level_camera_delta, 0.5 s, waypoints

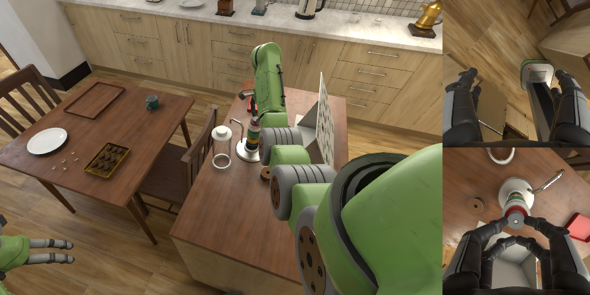R 157 593 654, 7 100 1, -23 1 97, 24, tips 17 -20 147, 18 20 146, -18 5 141, -18 -6 142. L -451 595 116, 0 100 0, 88 0 47, 126, tips 18 74 147, 18 -74 147, -18 -74 147, -18 74 147. Base. Head -28 50. Camera 796, 0 77 64, 100 0 0

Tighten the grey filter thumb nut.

R500500500500501500512t501493500i500507500m500510501r500490501 L500500500500500500500 B500500500 E501500
